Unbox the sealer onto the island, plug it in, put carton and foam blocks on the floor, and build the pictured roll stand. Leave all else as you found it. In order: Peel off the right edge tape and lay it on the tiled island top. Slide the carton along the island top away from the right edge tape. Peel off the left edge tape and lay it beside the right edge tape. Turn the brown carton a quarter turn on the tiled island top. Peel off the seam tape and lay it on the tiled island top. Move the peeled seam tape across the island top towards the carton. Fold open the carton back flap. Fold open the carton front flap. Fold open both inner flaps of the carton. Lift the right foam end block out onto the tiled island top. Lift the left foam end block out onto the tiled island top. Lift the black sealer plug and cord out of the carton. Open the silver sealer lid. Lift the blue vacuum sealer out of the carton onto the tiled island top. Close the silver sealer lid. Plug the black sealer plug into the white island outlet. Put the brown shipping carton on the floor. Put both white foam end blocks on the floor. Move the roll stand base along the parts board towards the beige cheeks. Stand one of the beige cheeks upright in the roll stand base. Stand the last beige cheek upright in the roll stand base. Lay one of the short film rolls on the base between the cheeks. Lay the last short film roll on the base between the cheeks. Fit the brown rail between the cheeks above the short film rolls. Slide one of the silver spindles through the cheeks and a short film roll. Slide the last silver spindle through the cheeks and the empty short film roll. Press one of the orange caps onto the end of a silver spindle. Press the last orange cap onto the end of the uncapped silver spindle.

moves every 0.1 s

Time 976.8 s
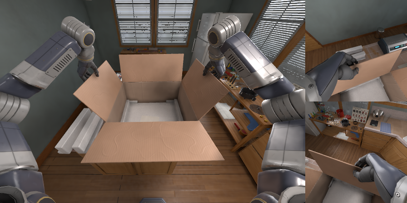C541 R570563379472584546595531501000t516549622i521563624m504563625r487563621l472584609e598551300 L427564378526584547595469501008t516447620i521416628m504433625r488423622l472419610e398546297 E500541

Lr500499500
Lm501513494r500497500e504510506
Le507517510
L500499498r500501500e509520511
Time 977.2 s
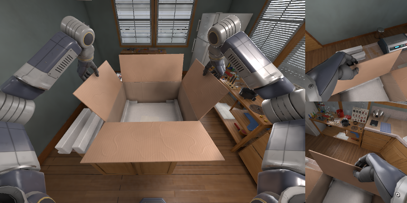C541 R570563379472584547595531501000t516549622i521563624m504563625r487563621l472584609e598552300 L427563377527584547595469501008t516447620i521416628m504433625r488422622l472419610e399550299 E500541

Lm500512495r500503500e507514508
hold
Lr500499500
Lr500497500
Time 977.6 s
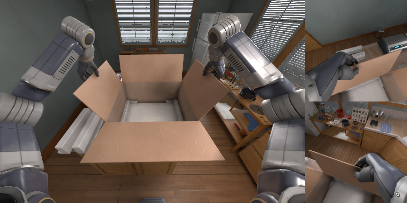C541 R570563379472584546595531501000t516549622i521563624m504563625r487563621l472584609e598552300 L427564377527584547595469501008t516447620i521416628m504433625r488424622l472419610e401554300 E500541

hold
Lr500501500
Lr500503500 B499501497
B497505489
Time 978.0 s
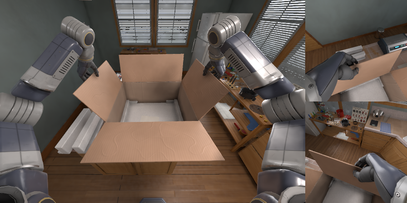C541 R570563379472584546595531501000t516549622i521563624m504563625r487563621l472584609e598552300 L427564377527584547595469501008t516447620i521416628m504433625r488423622l472419610e401554300 E500541

Lr500499500 B495510477
Lr500497500 B492516464
B490521453
Lr500501500 B488525445
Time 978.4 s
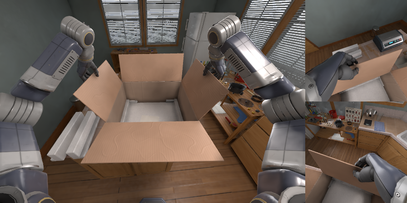C541 R570563379472584546595531501000t516549622i521563624m504563625r487563621l472584609e597551300 L427563377526584547595469501008t516447620i521416628m504433625r487422622l472419610e400554299 E500541

Lr500503500 B486528438
B485531431
Lt501491496r500499500 B485532427
Lr500497500 B484533426
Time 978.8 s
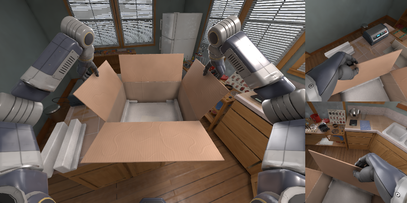C541 R570563379472584547595531501000t516549622i521563624m504563625r487563621l472584609e598552301 L427563378527584547595469501008t516447620i521416628m504433625r488424622l472419610e401554301 E500541

Rt501517491 B484533426
Lr500501500 B485532428
Lr500503500 B486530433
B487527439
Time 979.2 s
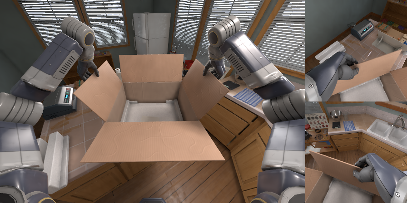C541 R570563379472584547595531501000t515549622i521563624m504563625r487563621l472584609e598552301 L427563378527584547595469501008t516447621i521416628m504433625r488423622l472419610e401554301 E500541

Lm501513494r500499500 B489524447
Lr500497500 B490519457
B492514468
Lr500501500 B495509479
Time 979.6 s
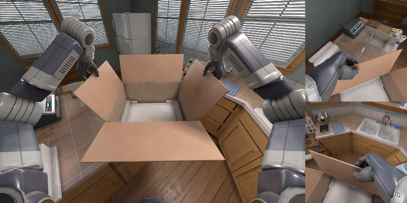C541 R570563379472584547595531501000t515549622i521563624m504563625r487563621l472584609e599552299 L428564378527584547595469501008t516447621i521416628m504433625r487422622l472419610e402554301 E500541

Lr500503500 B498504491
B498501494
Lr500499500 B495501487
Lr500497500 B491504475
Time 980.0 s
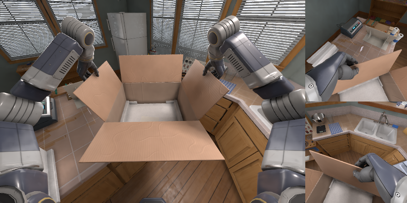C541 R570563379472584546595531501000t515549622i521563624m504563625r487563621l472584609e599551299 L427564378527584547595469501008t516447621i521416628m504433625r488424622l472419610e402554300 E500541

B486506465
Lr500501500 B482507455
Lr500503500 B479508447
Lt502491495 B477510440
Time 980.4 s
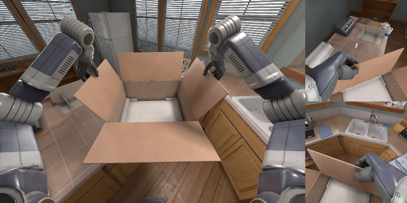C541 R570563378472584547595531501000t515549621i521563624m504563625r487563621l472584609e598551300 L427563377527584547595469501008t516447621i521416628m505433625r488423622l472419610e400554300 E500541

Lr500499500 B475512434
Lr500497500 B473512429
B472512425
Lr500501500 B472513423
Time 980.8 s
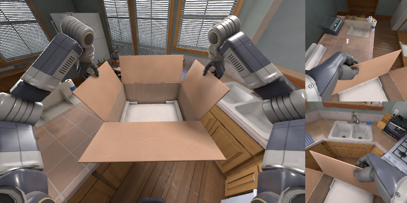C541 R570563379472584546595531501000t515549622i521563624m504563625r487563621l472584609e598551300 L427564377527584547595469501008t516447621i521416628m505433624r487422622l472419610e401554300 E500541

Lr500503499 B471514423
B471513425
Lr500499500 B473512428
B475511432
